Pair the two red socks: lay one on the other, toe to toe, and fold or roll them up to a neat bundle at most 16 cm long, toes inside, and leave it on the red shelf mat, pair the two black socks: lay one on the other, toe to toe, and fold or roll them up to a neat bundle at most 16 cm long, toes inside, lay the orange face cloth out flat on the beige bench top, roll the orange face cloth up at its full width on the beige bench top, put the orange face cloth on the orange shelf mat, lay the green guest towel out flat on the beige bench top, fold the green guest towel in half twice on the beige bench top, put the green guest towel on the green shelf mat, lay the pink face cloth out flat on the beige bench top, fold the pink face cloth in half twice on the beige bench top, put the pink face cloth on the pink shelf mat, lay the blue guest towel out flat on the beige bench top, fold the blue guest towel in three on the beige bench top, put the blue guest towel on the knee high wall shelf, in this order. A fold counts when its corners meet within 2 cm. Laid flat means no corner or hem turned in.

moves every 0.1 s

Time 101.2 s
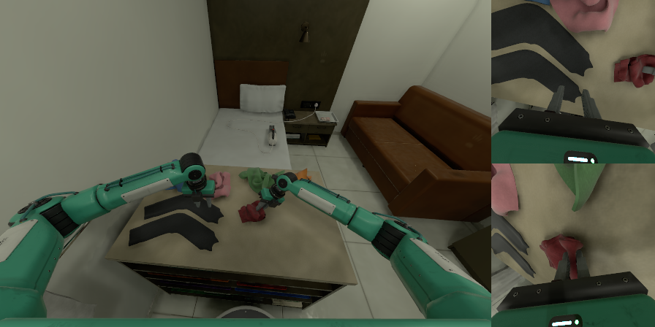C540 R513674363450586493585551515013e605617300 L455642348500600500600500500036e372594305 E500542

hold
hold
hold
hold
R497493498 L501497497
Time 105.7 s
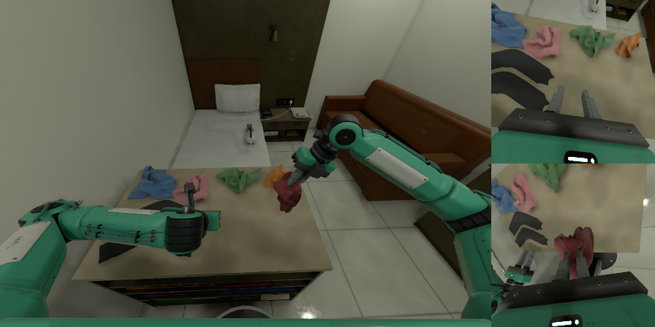C540 R535600340460591500592540500013e633585297 L465625328501577564600499499036e375597304 E500542

B496468430
B496466426
B495465425
B495465426
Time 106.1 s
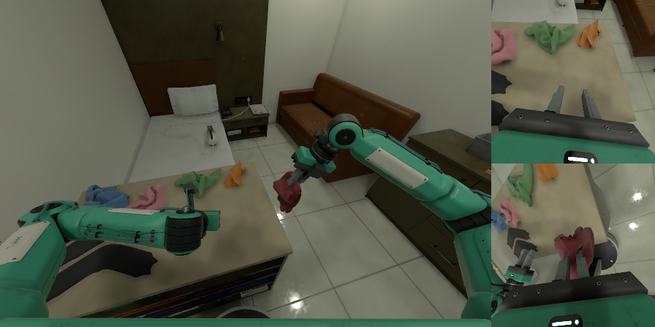C540 R535600340459591500591541500012e628585301 L465625328501577564600500499036e369597301 E500542

B495467429
B496470435
B497474443
B498479454
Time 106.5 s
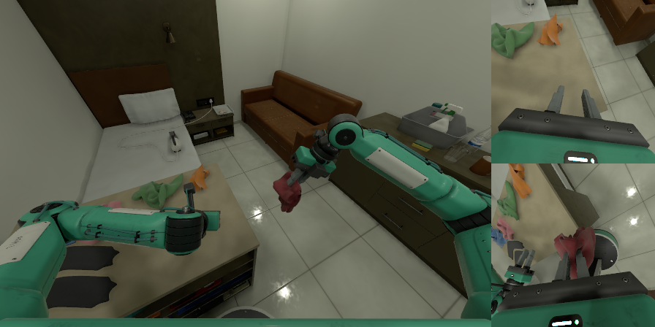C540 R534600340459591501591541500012e628585300 L464625328501577564600500499036e370597302 E500542

B499484466
B499490480
B499496491
B500500491
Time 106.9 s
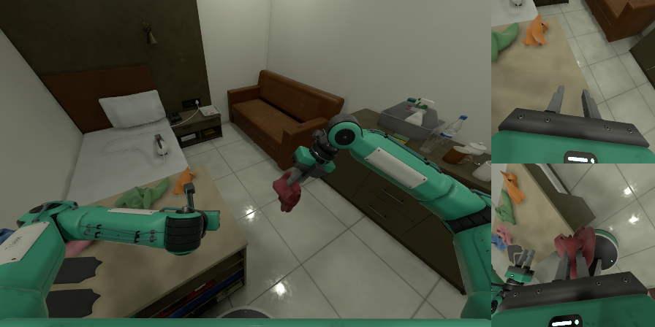C540 R534600340459591500591541500012e631585298 L464625328501577564600500499036e373597304 E500542

B500501482
B500501470
B500500459
B500500448
